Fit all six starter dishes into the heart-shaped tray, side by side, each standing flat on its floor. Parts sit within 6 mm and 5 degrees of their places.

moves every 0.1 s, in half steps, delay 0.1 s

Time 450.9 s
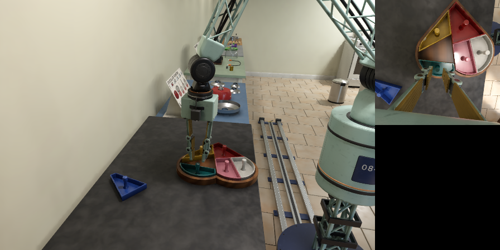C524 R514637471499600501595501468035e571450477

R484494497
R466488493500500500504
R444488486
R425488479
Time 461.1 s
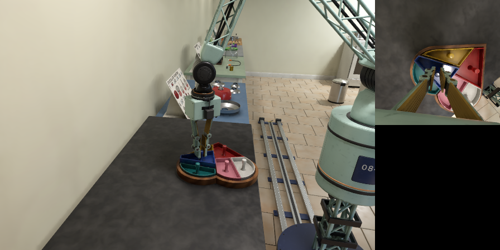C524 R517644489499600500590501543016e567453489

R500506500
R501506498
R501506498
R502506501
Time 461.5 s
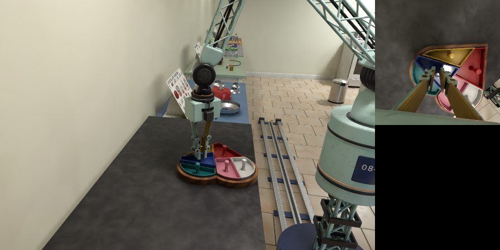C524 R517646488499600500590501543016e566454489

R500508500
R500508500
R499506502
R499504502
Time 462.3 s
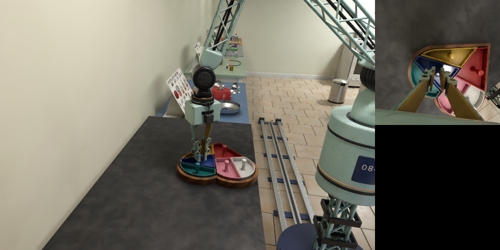C524 R518648489499600500590501543016e565456489

R502502501
R502502501
R500504500
hold
R500498500
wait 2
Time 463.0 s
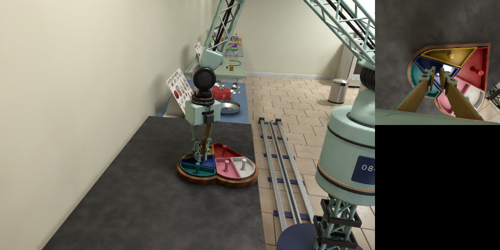C524 R518648489499600500590501543016e564456489

hold
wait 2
R500500500500500500519
hold
hold
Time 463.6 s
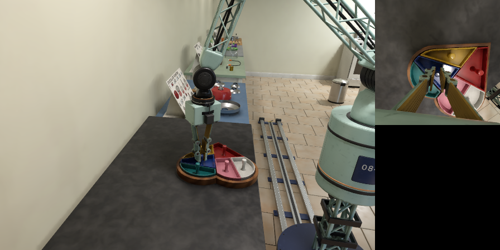C524 R518649489499600500590501543018e564456489

R500500500
hold
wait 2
R500492500
R498484499
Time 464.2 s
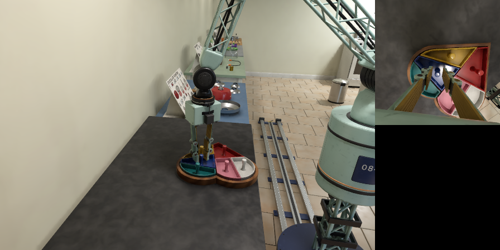C524 R518648489499600500590501543035e565455489

R500472500
R500462500
R503452499
R503450499
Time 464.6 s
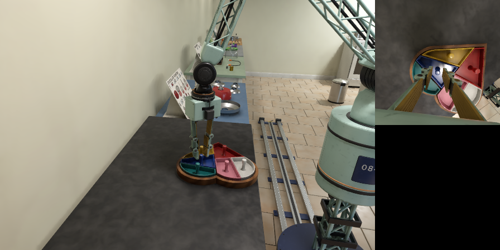C524 R518641489499600500590501543035e570450489

R500456500
R499460502501500498540
R501450503500500500540
R507436504500500500540
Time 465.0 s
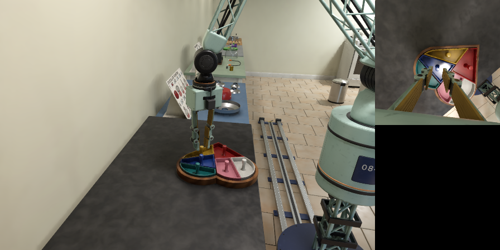C524 R518631489499600500590501543035e577443489

R510428508500500500540
R514430509501500498540
R520430511499500497540
R527432513499500497540
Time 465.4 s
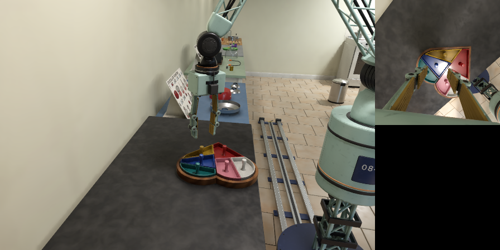C524 R520618490498600500590502543076e586435490

R532436517501500498540
R532440517501500496540
R527452513501500496540
R518468510501500498540
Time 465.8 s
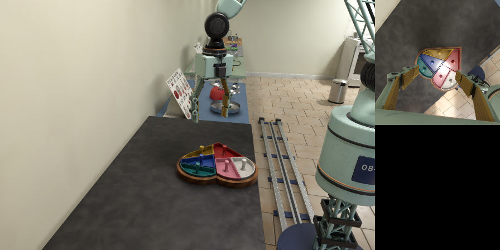C524 R527601494498600500590502543139e602424492

R509484503501500498530
R504496501
hold
hold
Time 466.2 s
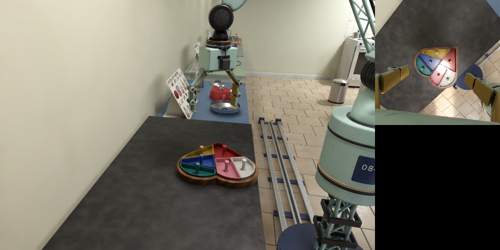C524 R529598495498600500590501543176e604422492

hold
hold
hold
hold
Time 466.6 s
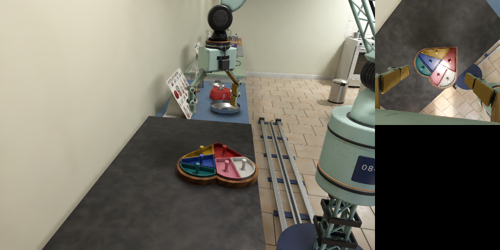C524 R529598495499600500590501543176e604422492

hold
hold
hold
hold
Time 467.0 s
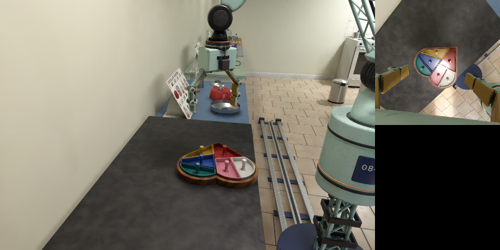C524 R529598495499600500590501543176e604422492

hold
hold
hold
hold
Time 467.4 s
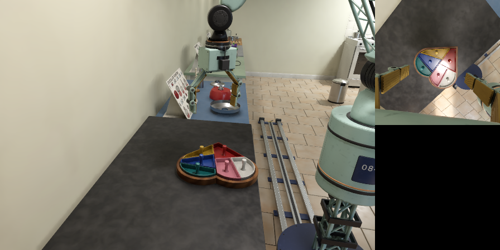C524 R529598495499600500590501543176e604422492

done
